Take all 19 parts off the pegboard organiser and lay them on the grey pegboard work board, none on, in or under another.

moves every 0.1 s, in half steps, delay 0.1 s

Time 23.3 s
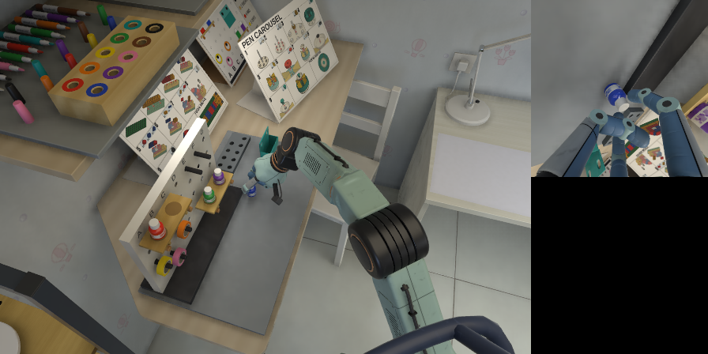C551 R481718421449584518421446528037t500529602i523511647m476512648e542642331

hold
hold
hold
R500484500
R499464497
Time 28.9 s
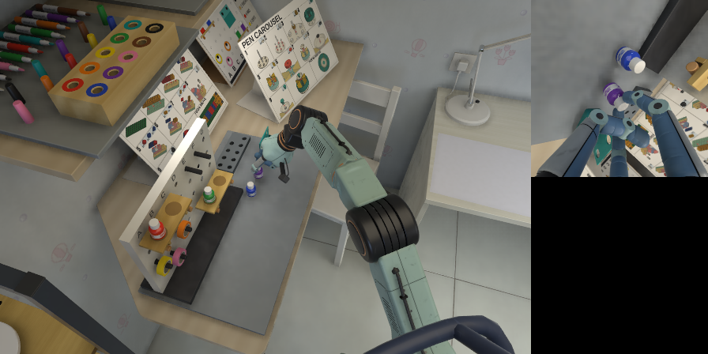C551 R486715435449584518421446528024t500529602i515505648m486506649e543650342

R500516500
hold
hold
Ri507504500m493504500
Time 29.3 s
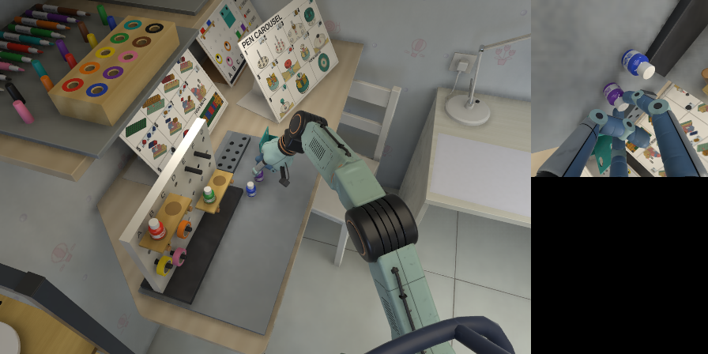C551 R486718435449584518421445528024t500529602i515505648m486506649e543650342

Ri506504499m494504499
Ri506504499m494504499
Ri507505499m493504499
Ri506505500m494504500
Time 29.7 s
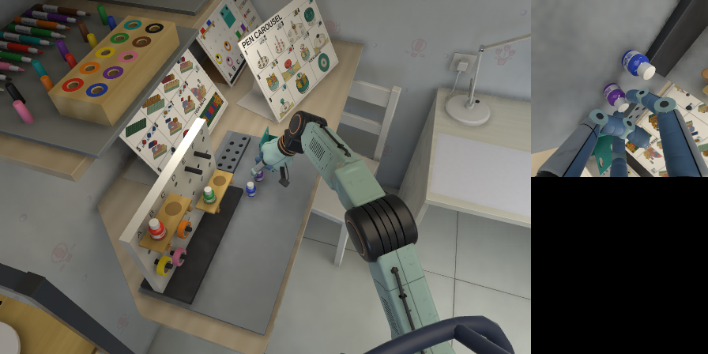C551 R486718435449584518421446528032t500529602i521508647m480510648e543650342

Ri503505500m496504500
hold
Rm500501499
hold
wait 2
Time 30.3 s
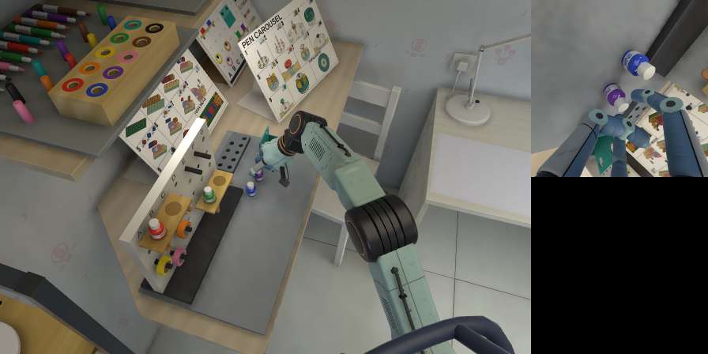C551 R486718435449584518421446528040t500529602i524514647m476514647e543650342

R499480497
R499460493
R495444470
R488438445
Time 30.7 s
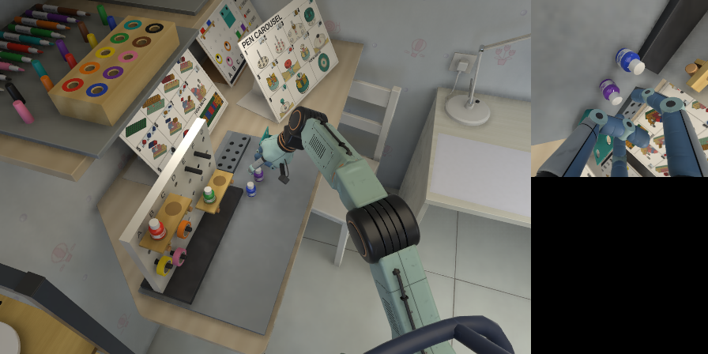C551 R485713433449584518421446528040t500529602i524514647m476514647e543649341

R485438427
R483442421500498500500
R482444419499498502500
R482444417
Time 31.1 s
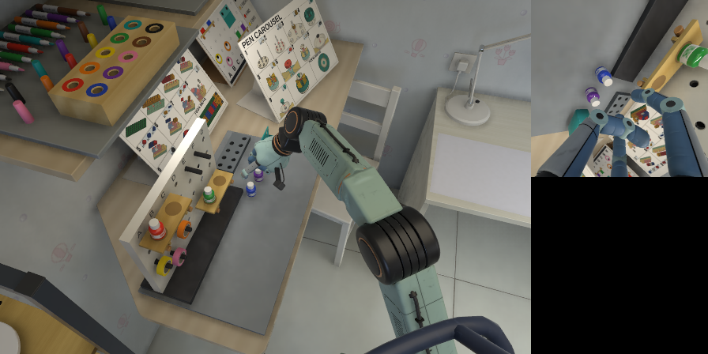C551 R482699417448583519421445527040t500529602i524514647m476514647e545639327

R481442416500500500500
R477442419
R476444423
R471444423499498502500
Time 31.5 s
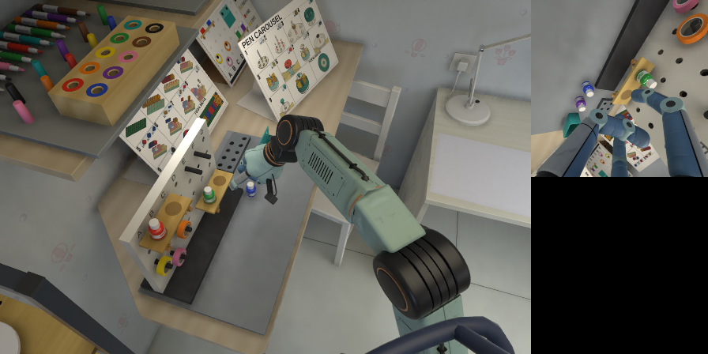C551 R477687399448583519421444527040t500529602i524514647m476514647e548631312

R469444424
R466444425
R462444426
R459444427499500502500
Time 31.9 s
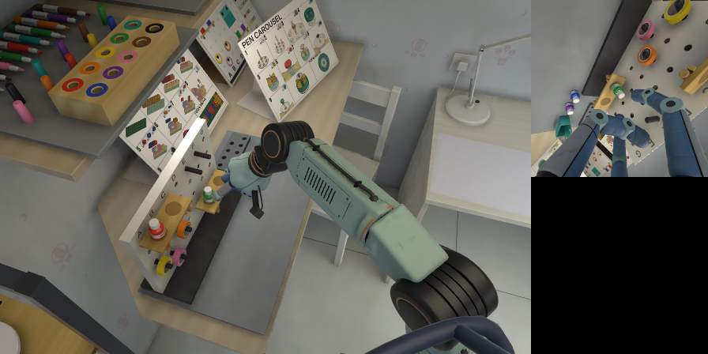C551 R469674382447583519422444527040t500529602i524514647m476514647e552627301

R456446430
R453444431
R451444430
R451444430
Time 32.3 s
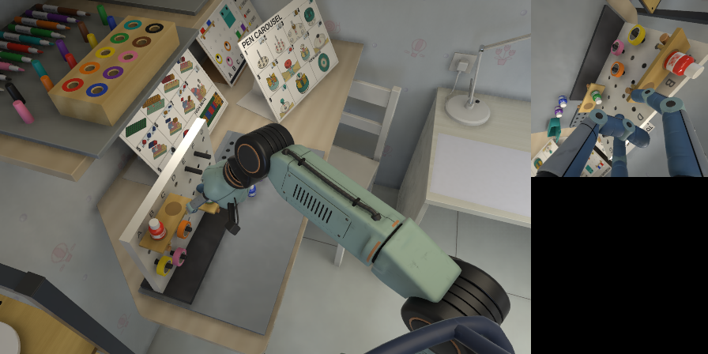C551 R459662367447582520422443527040t500529602i524514647m476514647e554626296

R452448433499498502500
R454452438
R466464451
R477474467499500502500
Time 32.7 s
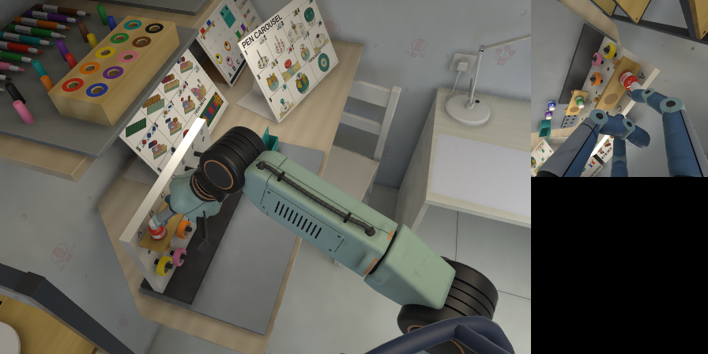C551 R449651353446582519422443527040t500529602i524514647m476514647e552626297

R489486485
hold
R500500500
R500500500
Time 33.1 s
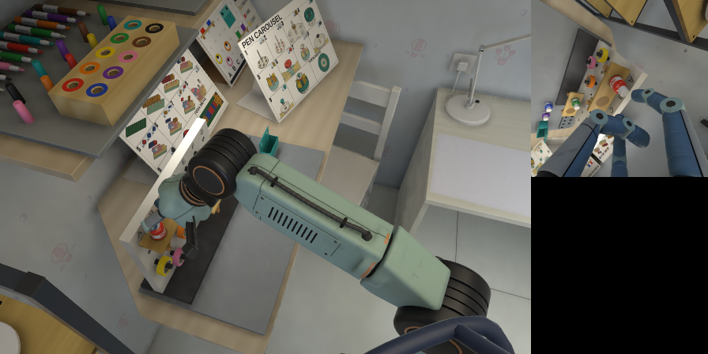C551 R446648350446582519423442527040t500529602i524514647m476514647e551627297

R498502499
R492512503
R487522505
R482528508
R480532507
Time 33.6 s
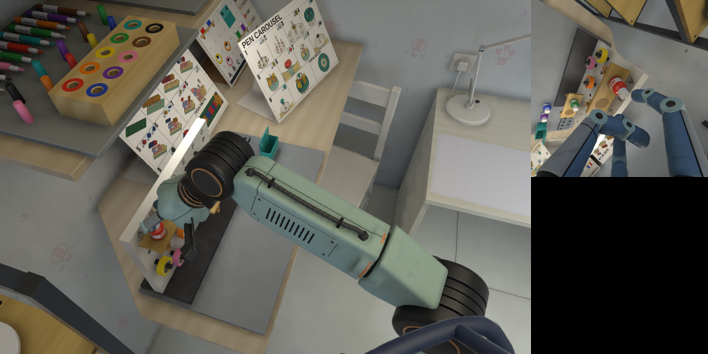C551 R445651350446582519423442527040t500529602i524514647m476514647e550627297

R480530507
R485522505
R492514503
hold
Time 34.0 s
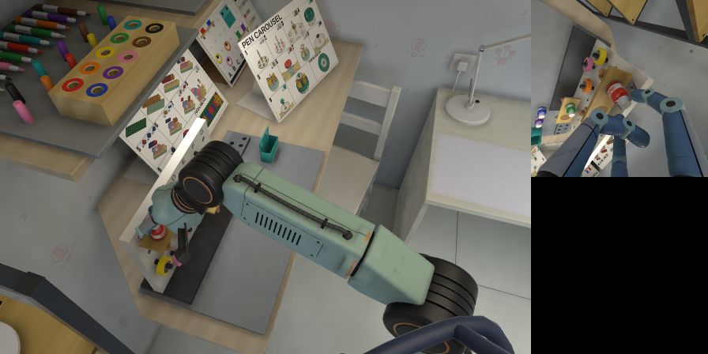C551 R441657352446582519423442527040t500529602i524514647m476514647e548628299

hold
hold
Ri492496499m508496500
Ri494497501m506497501
Ri494497501m506497501
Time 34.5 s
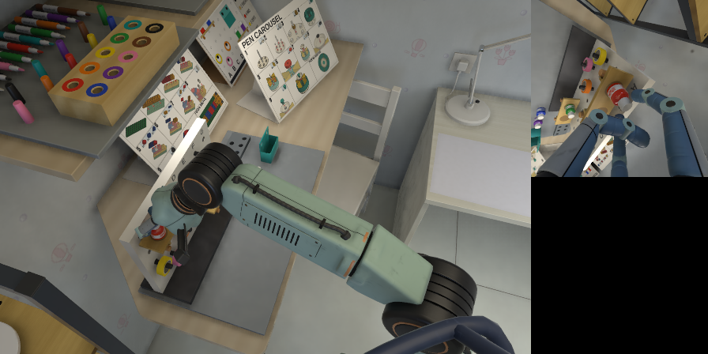C551 R441657352446582519423442527039t500529602i523513647m477513647e547628299

Ri493496500m507496500
Ri491495499m508495499
Ri491495498m509495498
Ri490495497m509495497
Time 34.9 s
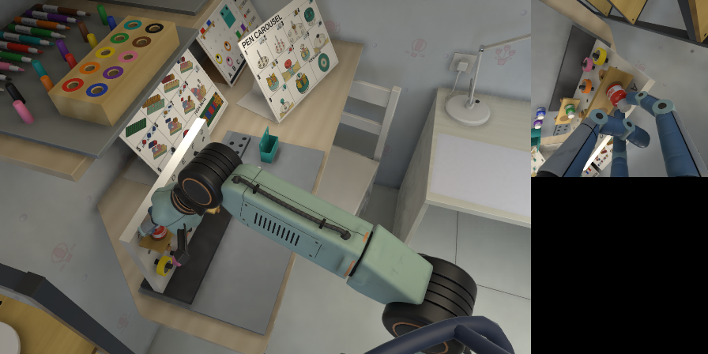C551 R441657352446582519423442527027t500529602i516509648m484509648e547628299

Ri489495496m511496497
hold
Ri489497496
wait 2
R508490497
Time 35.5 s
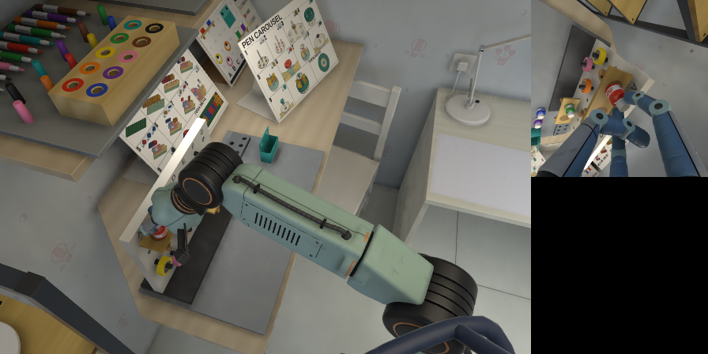C551 R441657352445582519423442527025t500529602i515506649m485506649e547628299

R520480493
R546484489
R568500492
R575518518
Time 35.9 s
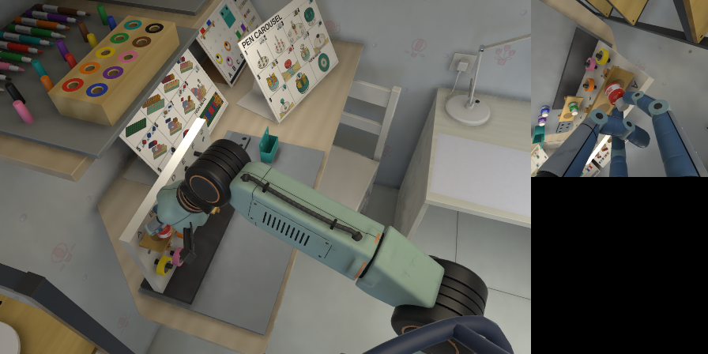C551 R446655351445582519423442527024t500529602i515506648m485506649e552626296

R567532552
R554542574499500497500
R546544582
R545550586
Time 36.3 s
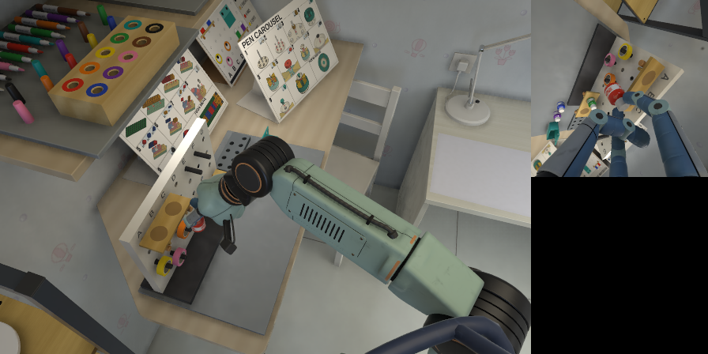C551 R460661359445582519423442527024t500529602i515505648m485505649e559625292

R542550582502500496500
R541554580
R541560580499502497500
R540562577
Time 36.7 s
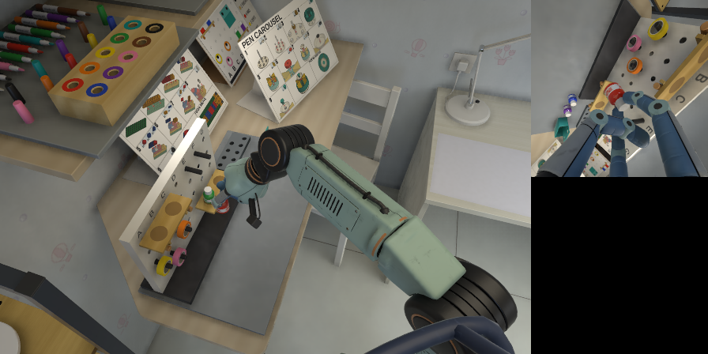C551 R470672377447583518422444526024t500529602i515505648m485506649e555626296

R540564577
R538568574
R538570570501500498500
R536570569
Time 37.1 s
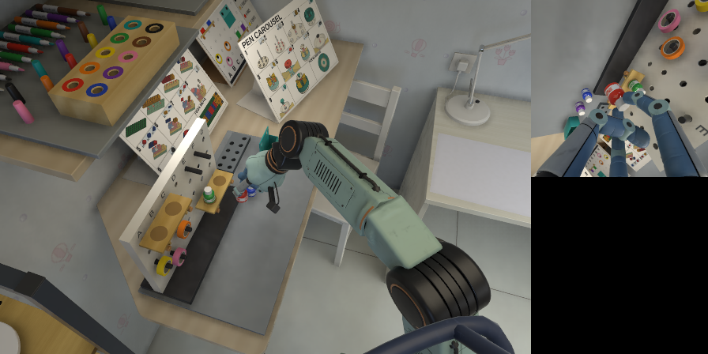C551 R479686394447583518422444527024t500529602i515505648m485505649e551629306

R536570569501502498500
R536570569
R534572564
R524570547501500498500
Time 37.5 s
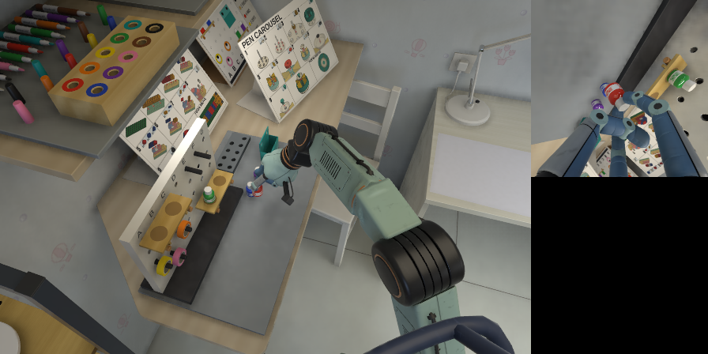C551 R488702410448584518421445528024t500529602i515505648m485506649e548634318

R515566528
R508552512
R504534502
R501516498
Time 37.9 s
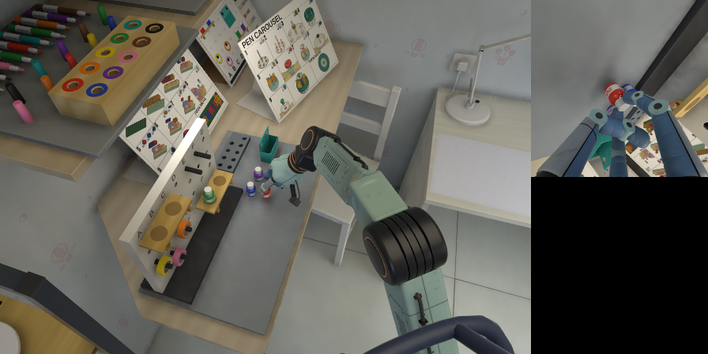C551 R492716417449584518421446527024t500529602i515505648m485506649e547638327

hold
hold
Ri507504500m492504500
Ri506504499m494504499
